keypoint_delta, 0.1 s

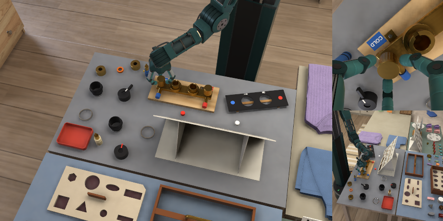R -66 1248 935, -1 100 1, 9 1 -100, 43, tips 0 -30 152, 27 15 152, -25 14 152. Base. Camera 1321, -3 85 53, 100 3 0

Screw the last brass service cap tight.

R500500500497501502505500494t500500500i499500500m500500500
